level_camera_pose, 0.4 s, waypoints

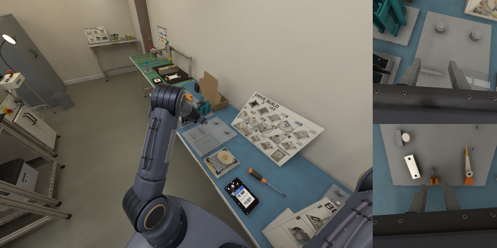R 706 672 64, 0 100 0, 59 0 -81, 29. L 116 609 631, 49 77 42, 65 0 -76, 50. Camera 736, 0 71 70, 100 0 0
R676668266500600500559500419029 L529652408549577542565500424050

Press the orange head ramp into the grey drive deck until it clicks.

R676677266500600500557500418029
